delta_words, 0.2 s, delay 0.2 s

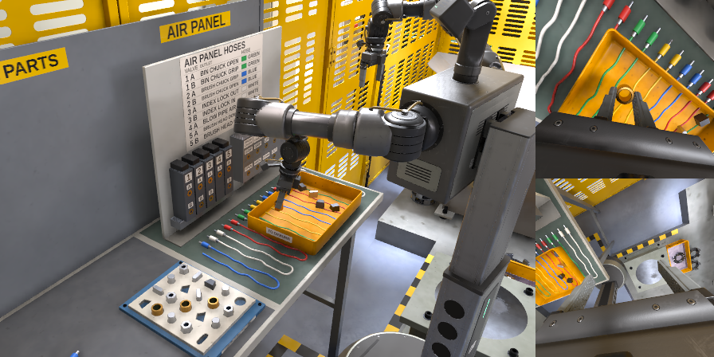R 428 570 1792, 0 100 0, 70 0 71, 110. L 57 840 1296, -20 98 5, 18 -2 98, 29. Base. Camera 936, 1 50 87, 100 -2 0

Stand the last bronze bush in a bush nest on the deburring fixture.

R near 1 tipaway 0 L left 30 up 5 near 104 tipnear 1 ccw 16 tipright 1 close 28 B500500500
